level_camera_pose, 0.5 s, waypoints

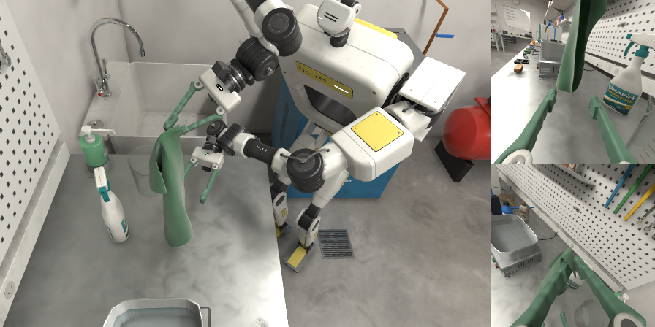R -123 525 574, -73 46 -51, -69 -49 54, 2. L -103 860 653, -31 17 -93, -95 0 32, 70. Camera 969, 6 73 68, 100 -8 0
R469631393427546449431451554002 L474715413469517407405500532070

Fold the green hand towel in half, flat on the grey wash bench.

R469631393427546449432451554000 L472715402474515405404500526065
